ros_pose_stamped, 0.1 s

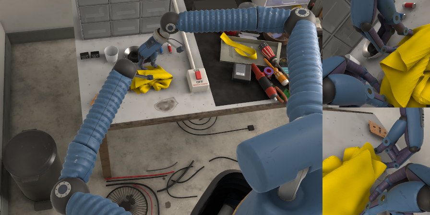R 723 -420 16, -3 -5 -100, 53 85 -6, 15, tips 16 19 144, 15 62 142, 6 36 80, -9 32 70. L 752 -292 14, 0 1 -100, -67 74 0, 16, tips 16 -18 145, 15 -63 143, 6 -36 80, -9 -31 70. Camera 142 472 1370, 27 -47 -84, -82 -57 5
right_pose: {position: {x: 0.7226, y: -0.4204, z: 0.0159}, orientation: {x: -0.274, y: -0.961, z: 0.029, w: 0.009}}
right_gripper: {position: 0.0147}
right_thumb: {thumb_x: 0.0162, thumb_y: 0.0192, thumb_z: 0.1445}
right_index: {index_x: 0.0152, index_y: 0.0620, index_z: 0.1421}
right_middle: {middle_x: 0.0060, middle_y: 0.0358, middle_z: 0.0799}
right_ring: {ring_x: -0.0085, ring_y: 0.0316, ring_z: 0.0704}
left_pose: {position: {x: 0.7523, y: -0.2921, z: 0.0142}, orientation: {x: -0.360, y: 0.933, z: 0.003, w: 0.003}}
left_gripper: {position: 0.0157}
left_thumb: {thumb_x: 0.0160, thumb_y: -0.0185, thumb_z: 0.1446}
left_index: {index_x: 0.0154, index_y: -0.0627, index_z: 0.1426}
left_middle: {middle_x: 0.0061, middle_y: -0.0356, middle_z: 0.0800}
left_ring: {ring_x: -0.0087, ring_y: -0.0314, ring_z: 0.0703}

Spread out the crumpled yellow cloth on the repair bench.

right_pose: {position: {x: 0.7225, y: -0.4205, z: 0.0139}, orientation: {x: -0.274, y: -0.961, z: 0.029, w: 0.009}}
right_gripper: {position: 0.0121}
right_thumb: {thumb_x: 0.0152, thumb_y: 0.0219, thumb_z: 0.1444}
right_index: {index_x: 0.0150, index_y: 0.0605, index_z: 0.1416}
right_middle: {middle_x: 0.0062, middle_y: 0.0345, middle_z: 0.0806}
right_ring: {ring_x: -0.0090, ring_y: 0.0315, ring_z: 0.0705}
left_pose: {position: {x: 0.7526, y: -0.2912, z: 0.0129}, orientation: {x: -0.360, y: 0.933, z: 0.002, w: 0.003}}
left_gripper: {position: 0.0133}
left_thumb: {thumb_x: 0.0145, thumb_y: -0.0205, thumb_z: 0.1446}
left_index: {index_x: 0.0153, index_y: -0.0627, index_z: 0.1426}
left_middle: {middle_x: 0.0062, middle_y: -0.0348, middle_z: 0.0803}
left_ring: {ring_x: -0.0087, ring_y: -0.0314, ring_z: 0.0706}
